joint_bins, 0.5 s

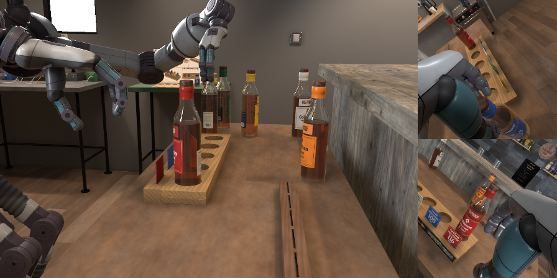R joints 110 114 -75 128 96 -33 0, 540 -520 197, 33 8 -94, 91 24 34, 60, tips 21 18 153, 30 98 155, 6 98 155. L joints 105 32 -47 87 101 -98 -46, 752 96 217, 0 0 -100, 17 98 0, 50, tips 21 -23 153, 30 -93 155, 6 -94 155. Torso joints 357. Camera 765 -1247 335, -1 97 -25, 100 1 0

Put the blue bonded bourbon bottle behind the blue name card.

128 128 128 128 128 128 128 129 128 128 128 128 128 128 128 128 128 128 128 128 128 128 128 128 81 128 125 128 128 132 128 128 133 128 128
